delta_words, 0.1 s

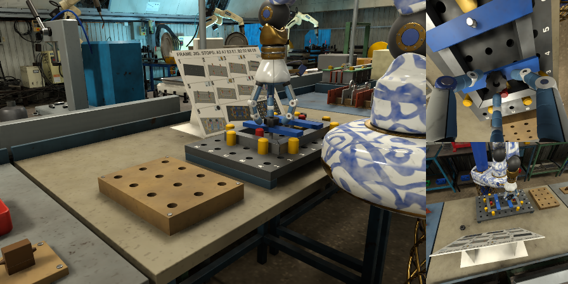R 148 198 852, 1 100 0, -10 0 -100, 56, tips 0 -36 146, 31 18 146, -31 18 147. Base. Camera 298, -1 29 96, 100 2 0

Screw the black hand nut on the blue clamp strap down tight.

R down 1 tipaway 0 close 9t500503500i496498500m504497500 B500500500
